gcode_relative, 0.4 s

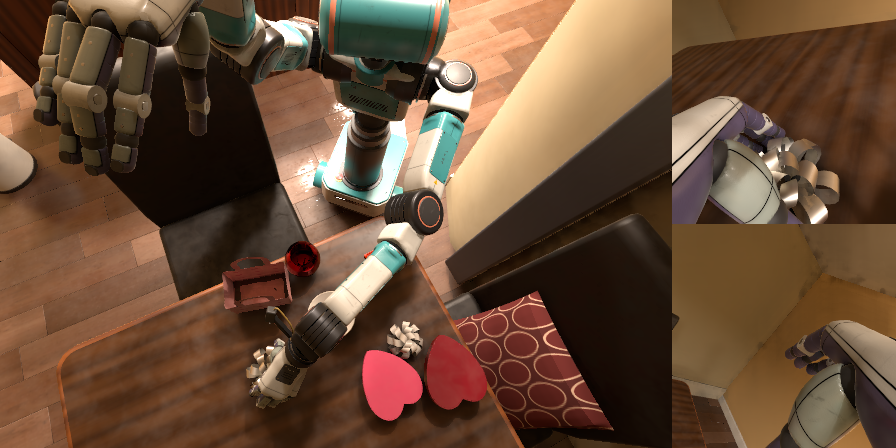R 682 -55 601, 64 9 -76, 76 11 65, 93, tips 15 -10 122, 21 103 119, 4 105 123, -13 105 119, -28 101 98. L 857 15 23, 2 -36 -93, -100 3 -3, 93, tips 15 10 122, 21 -98 121, 4 -99 123, -13 -97 119, -28 -94 102. Camera 792 126 839, -35 -10 -93, -34 94 3

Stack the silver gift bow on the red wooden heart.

T2 G91 G1 X-2.2 Y1.8 Z16.7 A0.0 B0.0 C0.0 S77.0
